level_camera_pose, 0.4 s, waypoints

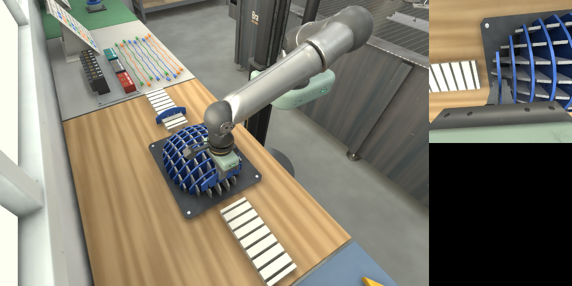R 6 580 403, 0 100 -1, -50 1 86, 4. Base. Camera 674, -2 74 68, 100 2 0
R502645351500600499450501586004 B500500500

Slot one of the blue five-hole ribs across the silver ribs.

R502652351500600499450501586000
